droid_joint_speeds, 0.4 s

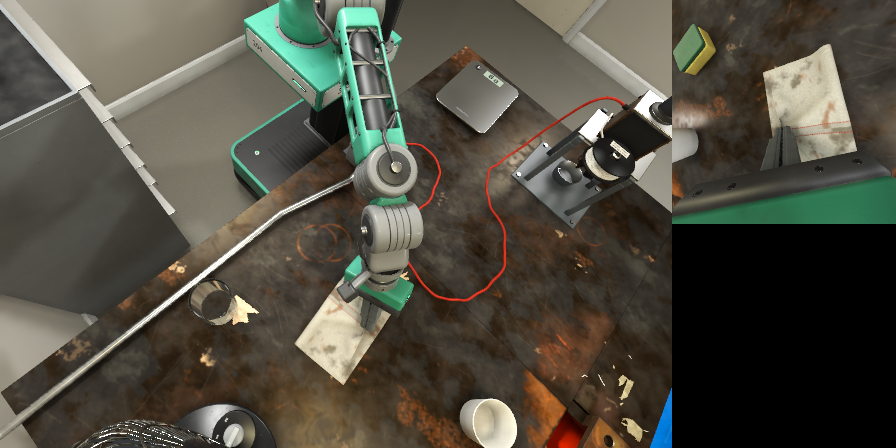R joints -57 59 7 42 0 48 48, 479 642 884, 23 35 -91, 19 -93 -31, 2. Torso joints 497. Camera 657 576 1579, -36 -17 -92, -70 69 15

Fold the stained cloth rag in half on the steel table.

[-0.01, 0.01, 0.00, -0.01, 0.01, -0.03, 0.00, 1.00, 0.000]
